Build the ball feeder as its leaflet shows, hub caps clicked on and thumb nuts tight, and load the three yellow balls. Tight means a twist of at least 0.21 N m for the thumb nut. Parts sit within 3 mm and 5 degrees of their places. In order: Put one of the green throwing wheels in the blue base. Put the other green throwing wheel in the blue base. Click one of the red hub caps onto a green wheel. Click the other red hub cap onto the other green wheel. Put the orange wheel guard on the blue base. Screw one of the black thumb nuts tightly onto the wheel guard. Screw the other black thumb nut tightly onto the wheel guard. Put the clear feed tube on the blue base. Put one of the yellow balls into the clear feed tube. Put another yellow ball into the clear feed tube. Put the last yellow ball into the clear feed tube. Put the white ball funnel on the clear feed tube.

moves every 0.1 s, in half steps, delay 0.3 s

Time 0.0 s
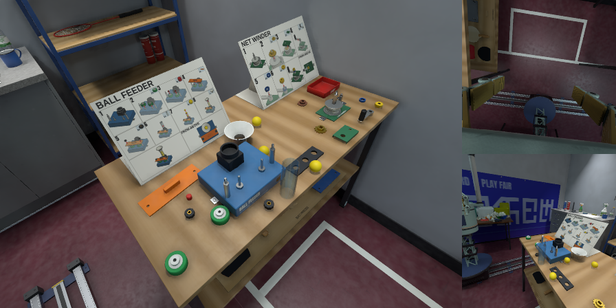C544 R566585235500600498565498424176e519406179

hold
B500502500
B500507500
B500513500
B500520500
B500527500
B500533501
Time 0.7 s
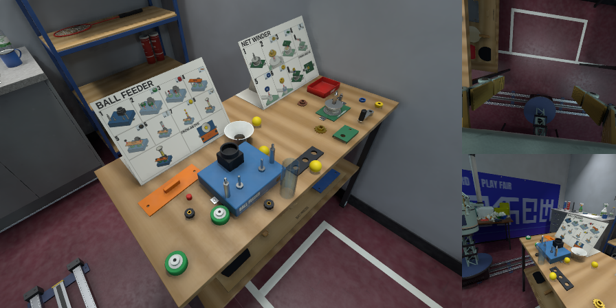C544 R564585237500600498565499424176e517406181

B500538501
B500544500
B500549500
B500553501
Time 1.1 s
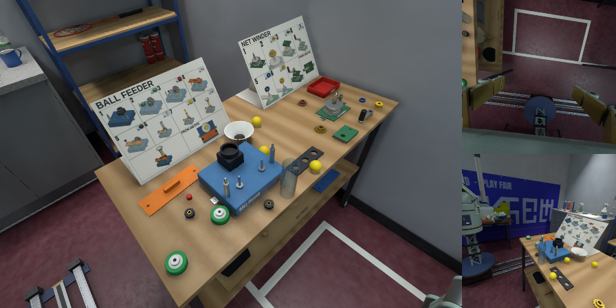C544 R555585247500600498566499424176e508406192

B500557501
B500561500
B500563501
B500565501
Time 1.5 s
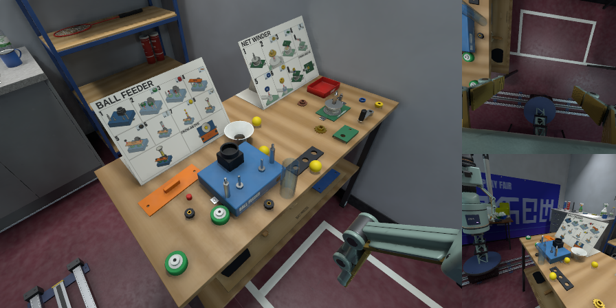C544 R540585265500600498566499425176e493406209

B500567501
B500569500
B501568501
B501567501
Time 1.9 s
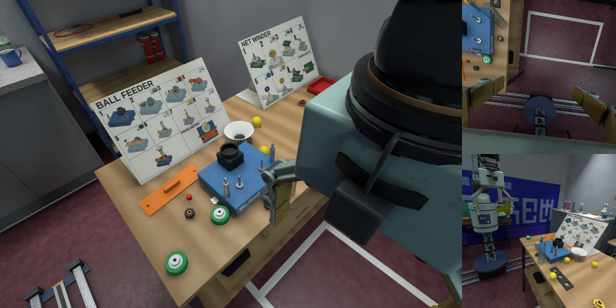C544 R520585287500600498566498425176e474406231

B500566501
B500565500
B500563500
B500560501
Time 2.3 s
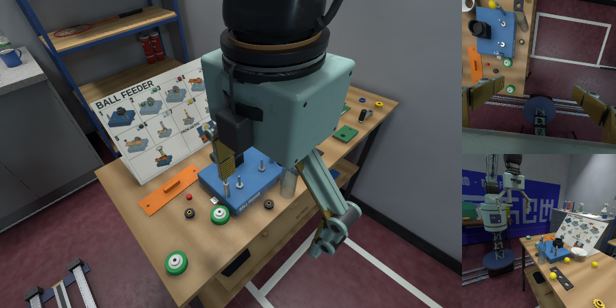C544 R501585309500600498566498425176e454406254

B501556501
B501551501
B500546500
B500541500
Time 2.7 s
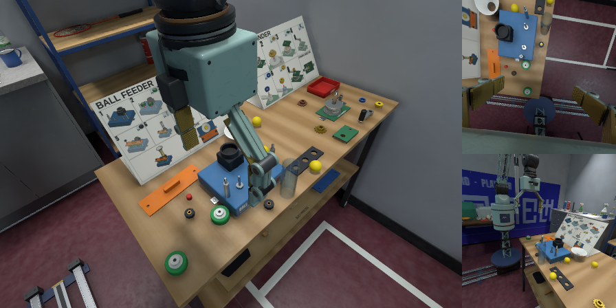C544 R483585330500600498566498425176e437406274

B500536500
B500531501
B501524501
B501517500
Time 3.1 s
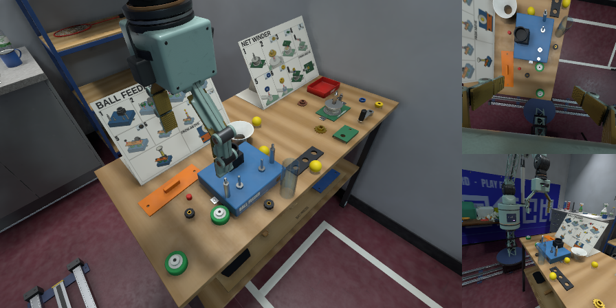C544 R471585343500600498566498425176e425406288

B500510500
B500505500
hold
hold
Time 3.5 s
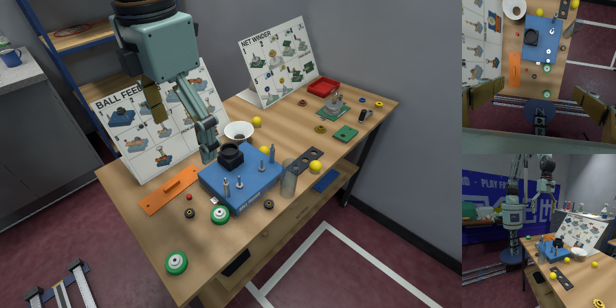C544 R466585350500600498566498425176e419406294

hold
hold
hold
R495514486500500500460
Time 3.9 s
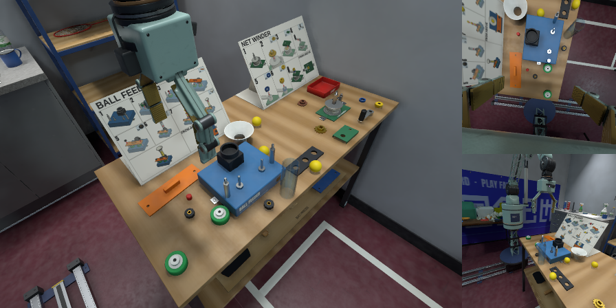C544 R466585350500600498566498425176e419406294

R488532470500498500460
R480554453500496500460
R472568441500496500460
R470576432500496500460
R470576430500496500460
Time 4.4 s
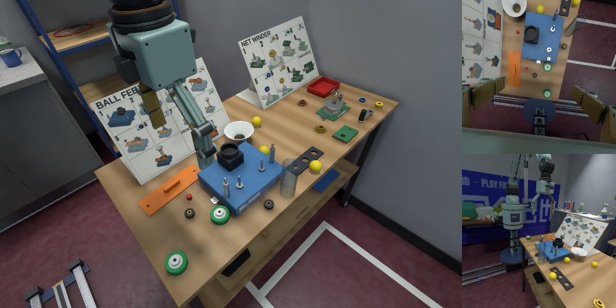C544 R464590346500600498567498426160e421408295

R470576432500496500460
R468574434499496499460
R471570434499496499500
R475564435
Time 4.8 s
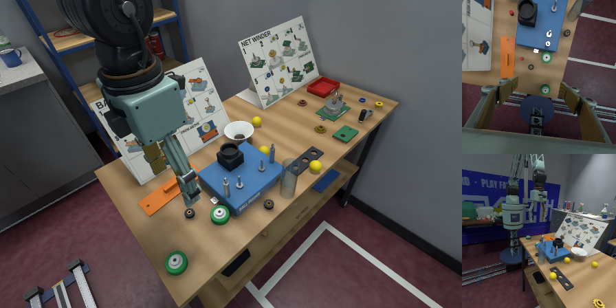C544 R457607331500600498569499428103e428413298

R482556451499498501500
R485546470
R492534486
R499526496
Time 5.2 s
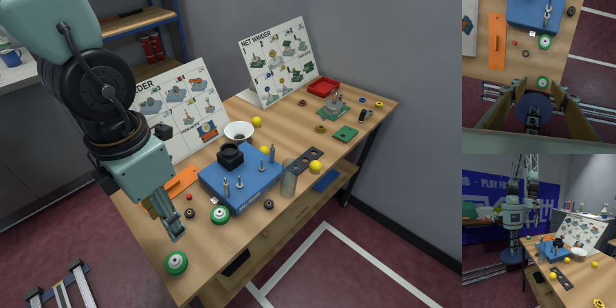C544 R452622317501600499571499430070e438422302

R501518501
R501512501
hold
hold
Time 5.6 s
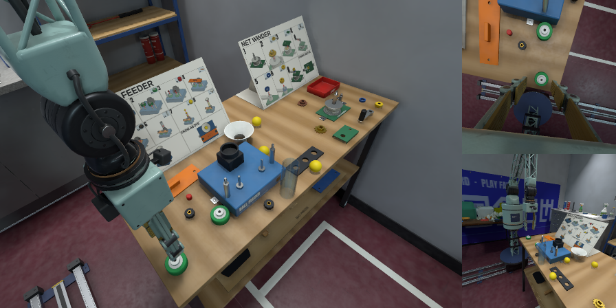C544 R450629314500600498572498430070e442427306

hold
R502514496
R505530490
R505540487
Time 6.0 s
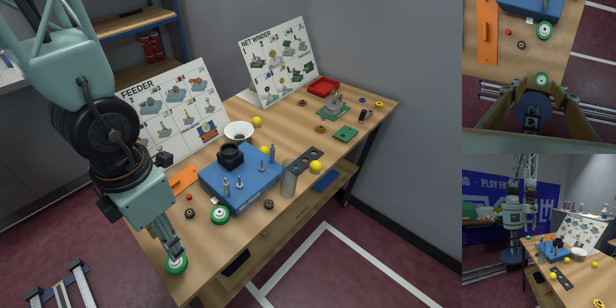C544 R450630314500600498572498430070e442428306

R502536487
R499528490
R500522494
R499516499
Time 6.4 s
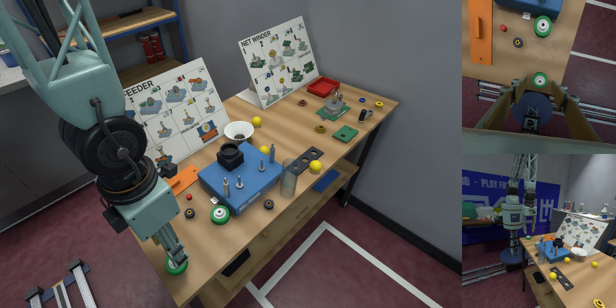C544 R451638312500600498571499430070e448435309

R500512500
hold
R500500500
hold
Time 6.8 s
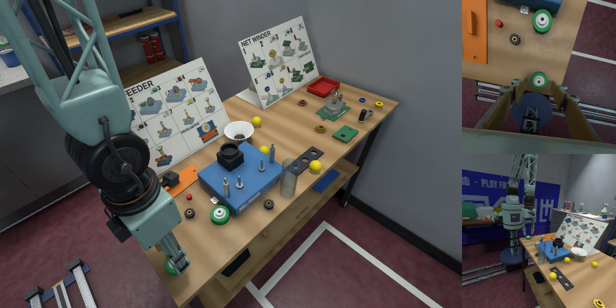C544 R451642311500600498572498430070e450439311

hold
R499520501
R499538501500498500500
R500544503
R500534500
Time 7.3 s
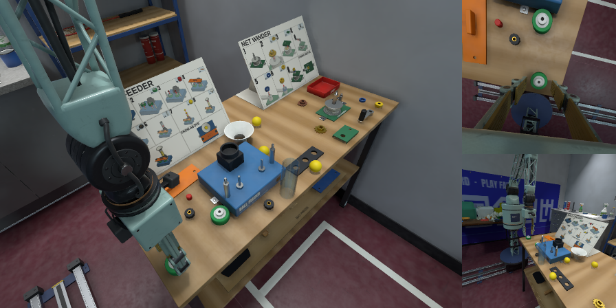C544 R451643311500600498572498430070e451440312

R500524500
R501516501
R501506501
R500502500
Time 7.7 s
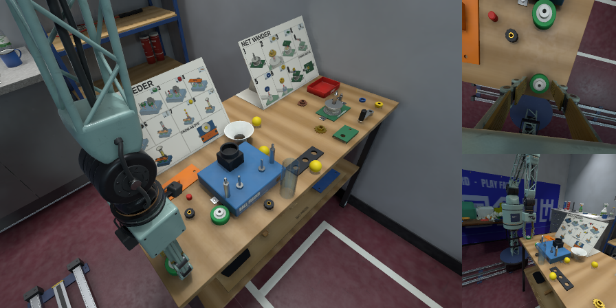C544 R451651312500600498572498431070e455448316

hold
hold
R500500500500500500476
hold
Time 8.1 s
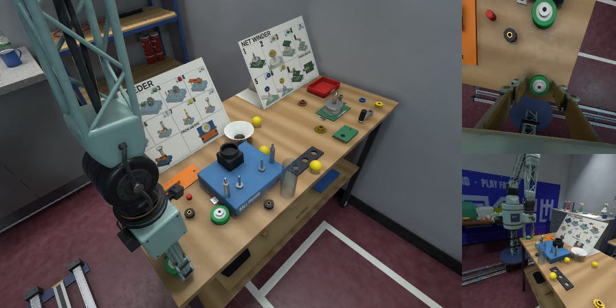C544 R451652312500600498572498431070e455449316

hold
hold
hold
hold
R500496500
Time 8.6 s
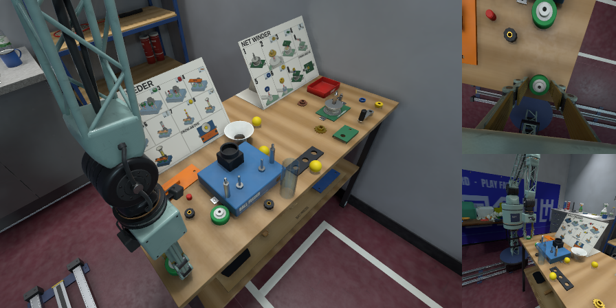C544 R451652312500600498572498431055e455449316

R500478500
R504456504
R525438526
R546434550499498501500
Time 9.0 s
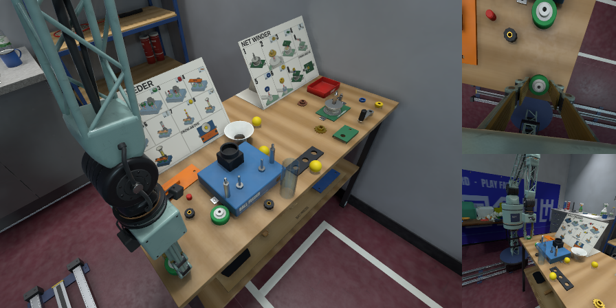C544 R451651312500600498572498431054e454447315

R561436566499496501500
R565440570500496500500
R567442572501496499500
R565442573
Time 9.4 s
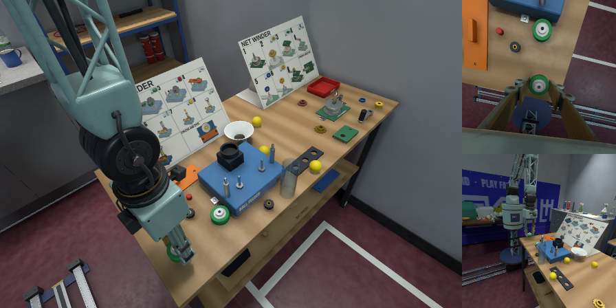C544 R458638319500600498573498431054e447434309

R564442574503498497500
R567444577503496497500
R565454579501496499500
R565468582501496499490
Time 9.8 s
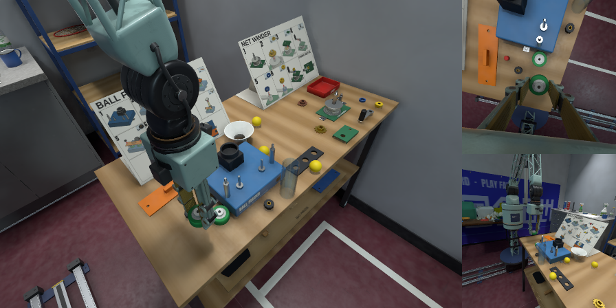C544 R472625335499600497574498433053e443428306

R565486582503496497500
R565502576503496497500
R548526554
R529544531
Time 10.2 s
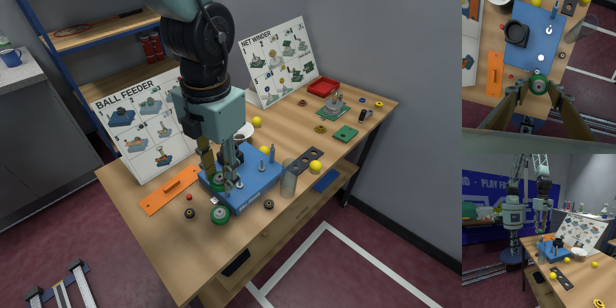C544 R486615352499600496577498436053e444431309

R511544512
R501532501
R496520498
R497514500
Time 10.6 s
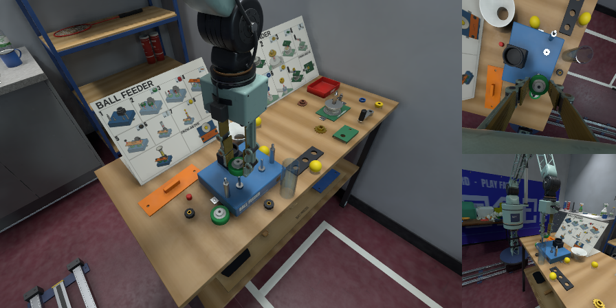C544 R495621362499600496577499437053e449440314

hold
hold
hold
R499504499
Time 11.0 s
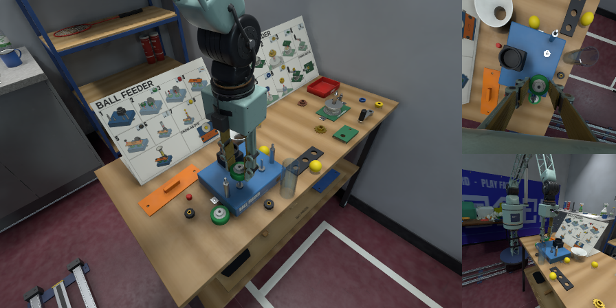C544 R495625362500600498577498437053e449442315

R496508498
R496514498
R497518500
R500524500
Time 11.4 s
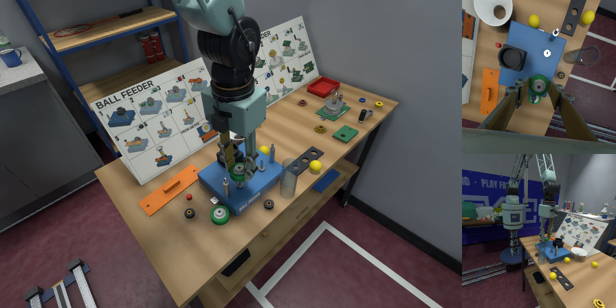C544 R494626362500600498577498437053e449442315

R501530501
R501532501
R501532501501500499500
R501524501
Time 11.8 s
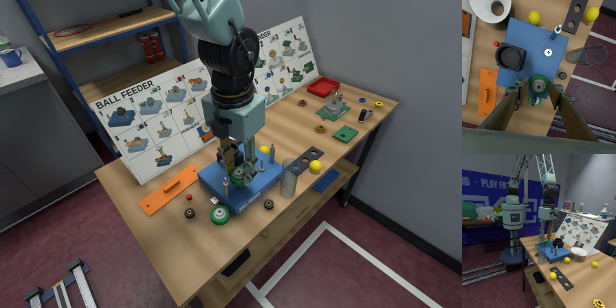C544 R494631362500600497577498437053e451446317

R501516501
R501510501
R501508501
hold
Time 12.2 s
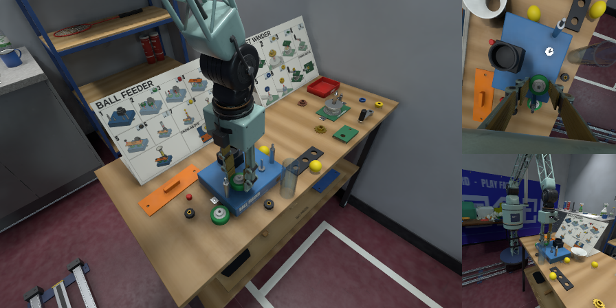C544 R494637362500600498577498437053e453449319

hold
R501504501500500500517
hold
hold
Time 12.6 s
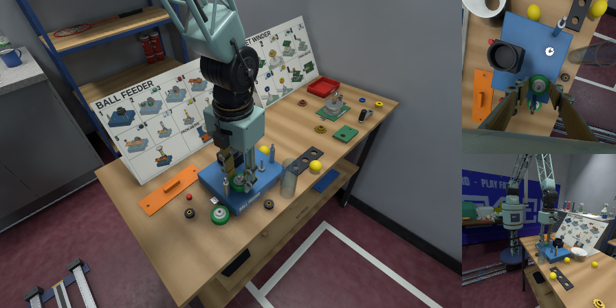C544 R494637362500600498577498437053e453450319

hold
R500488500
R500470500
R492444494500498500500
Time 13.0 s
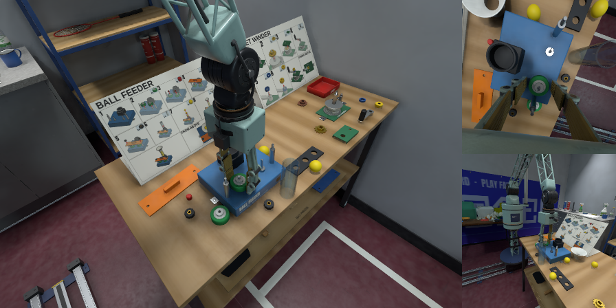C544 R494638362500600498577498437070e453450319

R481424482
R466438463499494501500
R451482445499492501500
R447530437499492501500
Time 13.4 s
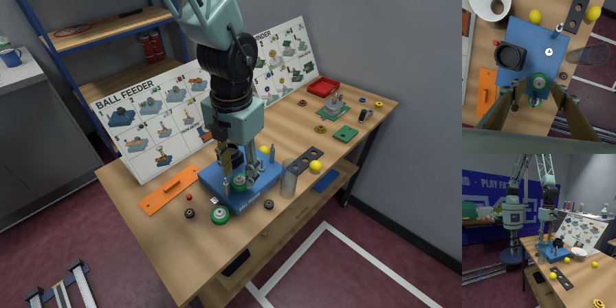C544 R492627361501600498578498437070e449441315

R450556440499492501500
R463562455499494501500
R476556471497496503500
R486542483
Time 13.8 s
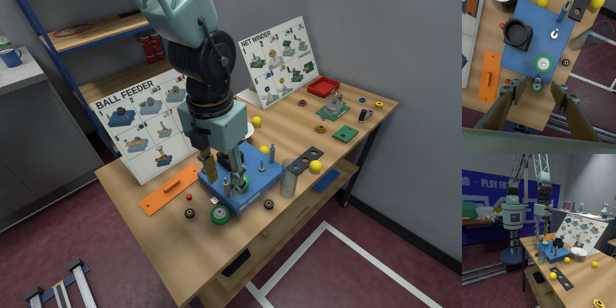C544 R482629349502600499582498442070e447437312

R493532493
R497524497
R500514500500500500500
R501506499
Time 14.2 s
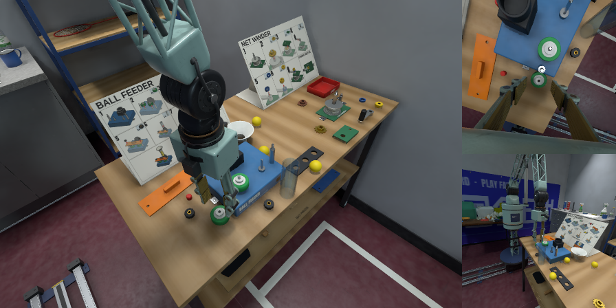C544 R478640344501600498583498444070e450443315

hold
R500502500
hold
hold
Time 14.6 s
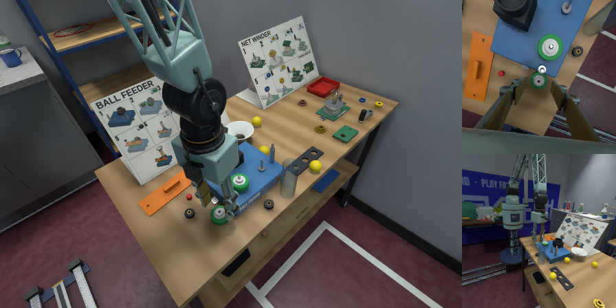C544 R478642344500600498583498444070e451445316

R500494503
R501492504
R501518504
R501548501
R500554500
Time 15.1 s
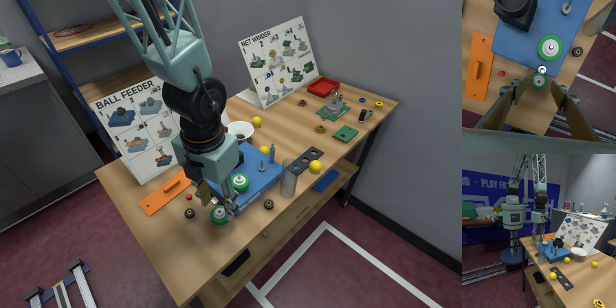C544 R478641345501600498583498444070e451444316

R499536499
R499520499
R501514499
R501506499
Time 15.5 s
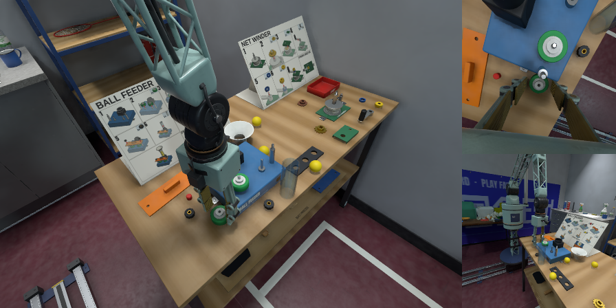C544 R478650344500600498583499444070e454452320

R500502500
hold
hold
R500500500500500500476
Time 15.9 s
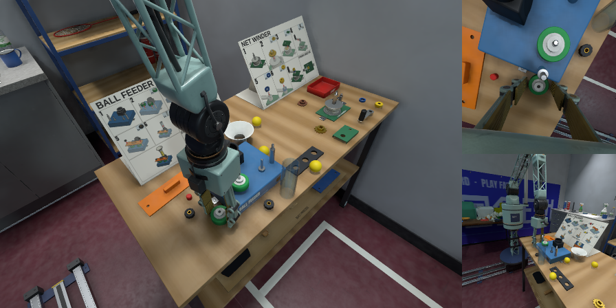C544 R478652344500600498583498444070e455454320

hold
hold
hold
hold
hold
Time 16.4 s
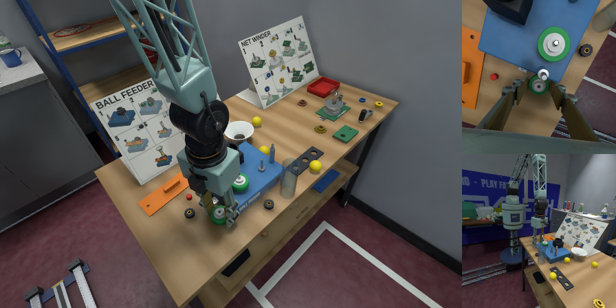C544 R478652344501600498583498444054e455454320

R500496500
R500478500500500500490
R500456500
R499424499
R500402500
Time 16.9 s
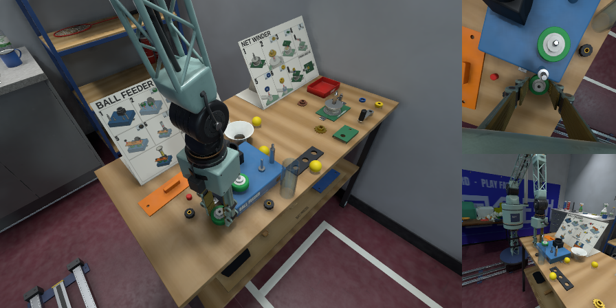C544 R478651344501600498583498444054e454452320

R497392500
R500394503499498501500
R514406517499490501500
R534420537497482503500
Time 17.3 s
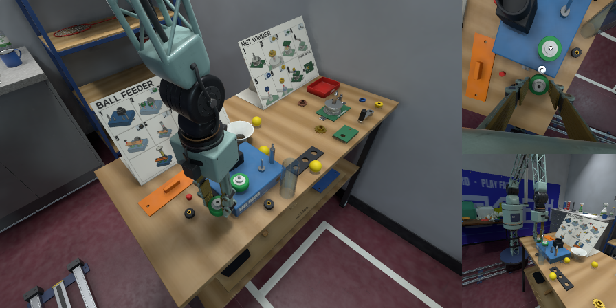C544 R478634344502600499583498444054e446436312

R556452554497474503500
R569478565499468501500
R574492568501464499500
R576492566503464497500
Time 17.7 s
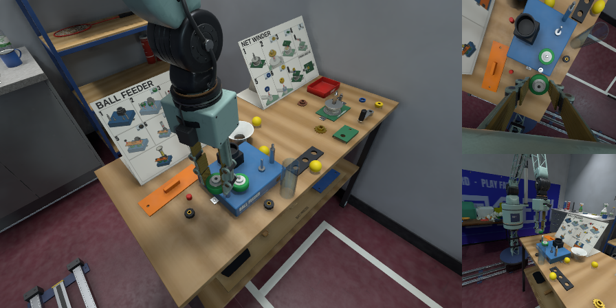C544 R483614350501600498588498452054e442428307

R575488569503464497500
R573494572503464497500
R566516567503466497500
R557540556504472496500
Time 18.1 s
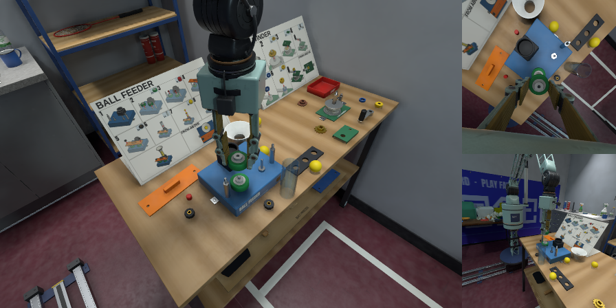C544 R498612364500600497597499477053e447436311

R536554535504484496500
R512552513504494496500
R501542501
R499530499
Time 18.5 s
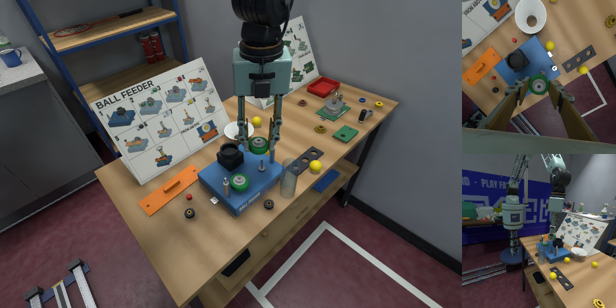C544 R511616377499600497600501500053e454450318

R500518500
R500510500
R499506499
hold
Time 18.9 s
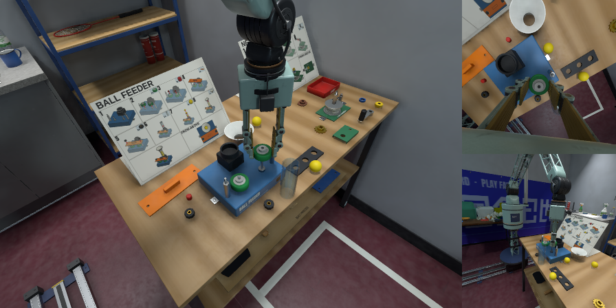C544 R512624378501600499600499502054e456453320

hold
hold
R500504500
R499510499
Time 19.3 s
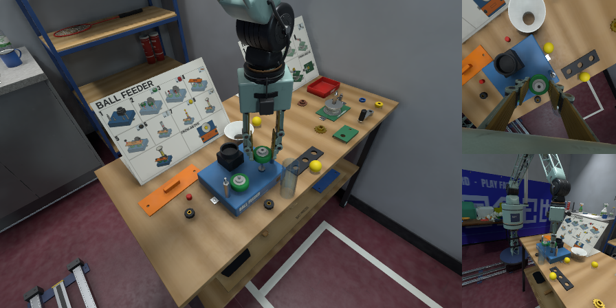C544 R511625378501600499600499501054e456454320

R499514499
R500518500
R501524501
R501530501
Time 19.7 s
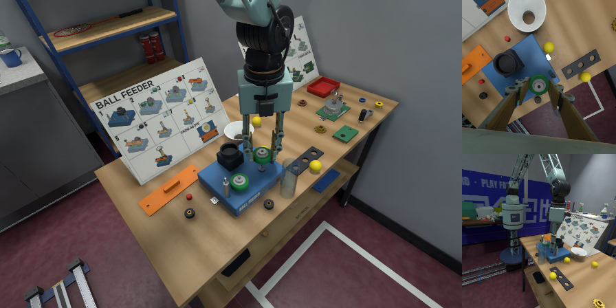C544 R511627378501600498600499501054e456455320

R501532501
R503532500
R501526501
R501516501
